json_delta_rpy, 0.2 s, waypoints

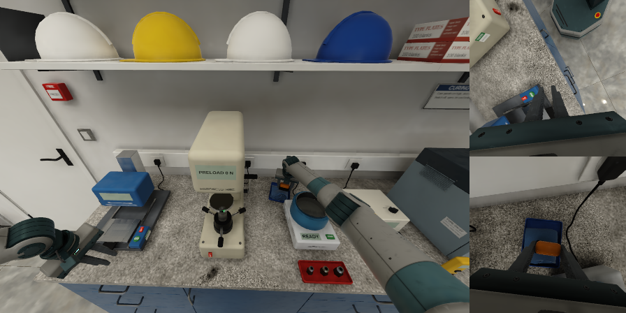R 862 -289 942, 33 -11 -94, -32 -95 0, 61. L 390 463 1041, 24 -10 -96, -90 36 -26, 19. Camera 144 5 1658, 83 2 -56, 3 -100 0

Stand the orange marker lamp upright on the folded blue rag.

{"right": {"position": {"x": -2.2, "y": 3.9, "z": -14.3}, "grip": 0.42}, "left": {"position": {"x": -0.1, "y": 0.0, "z": 0.0}}}
